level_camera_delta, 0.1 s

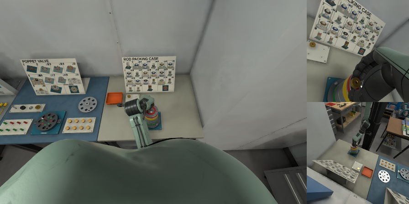R -54 753 417, 1 100 -1, 41 0 91, 36, tips 19 28 149, 31 84 150, 8 84 150, -13 48 80. Base. Head 34 58. Camera 945, 0 85 53, 100 0 0

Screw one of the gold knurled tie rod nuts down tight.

R500500501501466501500t500500500i500501500m500500500r500500500 E499500
